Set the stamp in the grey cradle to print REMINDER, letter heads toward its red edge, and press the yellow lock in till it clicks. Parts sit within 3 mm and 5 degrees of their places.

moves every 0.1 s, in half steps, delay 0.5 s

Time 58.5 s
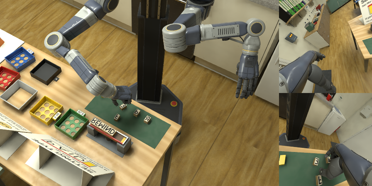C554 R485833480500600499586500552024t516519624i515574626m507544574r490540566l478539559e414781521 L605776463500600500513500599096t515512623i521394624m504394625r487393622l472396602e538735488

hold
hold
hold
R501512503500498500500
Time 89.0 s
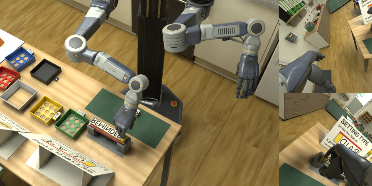C554 R492825434500600500446500416024t515520624i515574625m507544574r490540566l478540559e439762498 L605776463500600500513500599096t515512623i521394624m504394625r487393622l472396602e538735488

hold
R498498503
R500484504
R502460511
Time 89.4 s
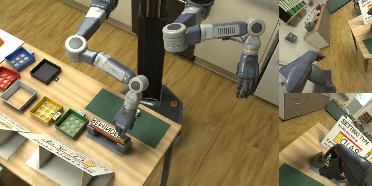C554 R492825434500600499446499416024t515520624i515574625m507544574r490540566l478540559e439763498 L605776463500600500513500599096t515512623i521394624m504394625r487393622l472396602e538735488

R505440527e490468501
R511428554e490460501
R516424579e486462503
R522428599e493468503
R525436610e496468502
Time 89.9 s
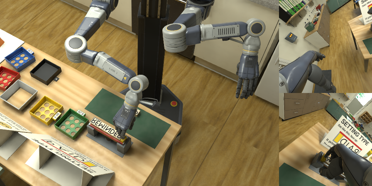C554 R492823434500600500446500416024t515520624i515574625m507544574r490540566l478540559e439761498 L605776463500600500513500599096t515512623i521394624m504394625r487393622l472396602e538735488

R524448608e504448500
R521462598e512426503
R516476579e514432504
R512488560e514450504
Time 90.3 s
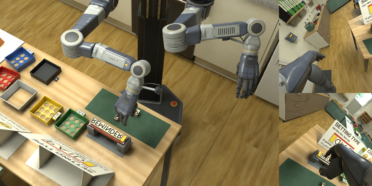C554 R495808448500600500446500416024t515520624i515574625m507544574r490540566l478540559e436753499 L605776463500600500513500599096t515512623i521394624m504394625r487393622l472396602e539735488

R507494538e514464504
R504498519e508478503
Re503490502
hold
